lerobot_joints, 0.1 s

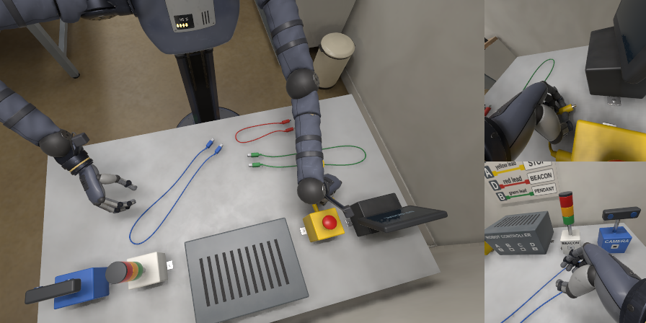R joints -48 114 4 115 120 16 31, 497 -302 134, 18 67 -72, 97 -26 0, 26, tips 15 26 124, 21 67 125, 4 68 125, -12 68 122, -28 70 109. L joints 56 9 -46 37 8 -101 143, 654 295 11, 24 10 -96, 51 -86 3, 1, tips 18 -35 105, 19 -58 106, 7 -44 71, -10 -40 63, -21 -39 57. Torso joints 781. Base. Camera 758 -65 826, -36 13 -92, 29 96 2
{"right_j1.pos": -48.4, "right_j2.pos": 113.8, "right_j3.pos": 4.3, "right_j4.pos": 114.8, "right_j5.pos": 119.9, "right_j6.pos": 15.6, "right_j7.pos": 31.1, "right_grip.pos": 27, "right_thumb_x.pos": 15.1, "right_thumb_y.pos": 26.2, "right_thumb_z.pos": 124.3, "right_index_x.pos": 21.0, "right_index_y.pos": 67.0, "right_index_z.pos": 125.1, "right_middle_x.pos": 4.1, "right_middle_y.pos": 67.5, "right_middle_z.pos": 125.4, "right_ring_x.pos": -12.4, "right_ring_y.pos": 67.9, "right_ring_z.pos": 121.7, "right_little_x.pos": -27.7, "right_little_y.pos": 70.4, "right_little_z.pos": 109.3, "left_j1.pos": 56.4, "left_j2.pos": 8.5, "left_j3.pos": -45.5, "left_j4.pos": 37.1, "left_j5.pos": 7.8, "left_j6.pos": -101.2, "left_j7.pos": 142.6, "left_grip.pos": 1, "left_thumb_x.pos": 17.9, "left_thumb_y.pos": -34.6, "left_thumb_z.pos": 104.8, "left_index_x.pos": 18.6, "left_index_y.pos": -57.8, "left_index_z.pos": 106.3, "left_middle_x.pos": 6.7, "left_middle_y.pos": -43.9, "left_middle_z.pos": 71.2, "left_ring_x.pos": -9.7, "left_ring_y.pos": -39.9, "left_ring_z.pos": 63.1, "left_little_x.pos": -20.9, "left_little_y.pos": -39.2, "left_little_z.pos": 56.7, "t1.pos": 781.5, "forward.pos": 0.0, "left.pos": 0.0, "turn_left.pos": 0.0}

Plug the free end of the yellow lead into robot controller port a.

{"right_j1.pos": -48.5, "right_j2.pos": 113.9, "right_j3.pos": 4.3, "right_j4.pos": 114.7, "right_j5.pos": 120.0, "right_j6.pos": 15.7, "right_j7.pos": 31.1, "right_grip.pos": 27, "right_thumb_x.pos": 15.1, "right_thumb_y.pos": 25.4, "right_thumb_z.pos": 124.5, "right_index_x.pos": 21.0, "right_index_y.pos": 66.8, "right_index_z.pos": 125.7, "right_middle_x.pos": 4.0, "right_middle_y.pos": 67.8, "right_middle_z.pos": 125.4, "right_ring_x.pos": -12.5, "right_ring_y.pos": 67.9, "right_ring_z.pos": 121.8, "right_little_x.pos": -27.6, "right_little_y.pos": 69.5, "right_little_z.pos": 109.1, "left_j1.pos": 55.6, "left_j2.pos": 11.3, "left_j3.pos": -44.7, "left_j4.pos": 45.2, "left_j5.pos": 8.0, "left_j6.pos": -107.0, "left_j7.pos": 141.8, "left_grip.pos": 0, "left_thumb_x.pos": 17.9, "left_thumb_y.pos": -37.6, "left_thumb_z.pos": 103.8, "left_index_x.pos": 19.6, "left_index_y.pos": -53.9, "left_index_z.pos": 105.3, "left_middle_x.pos": 6.7, "left_middle_y.pos": -43.9, "left_middle_z.pos": 69.0, "left_ring_x.pos": -9.8, "left_ring_y.pos": -40.2, "left_ring_z.pos": 60.8, "left_little_x.pos": -20.5, "left_little_y.pos": -39.4, "left_little_z.pos": 54.6, "t1.pos": 781.6, "forward.pos": 0.0, "left.pos": 0.0, "turn_left.pos": 0.0}
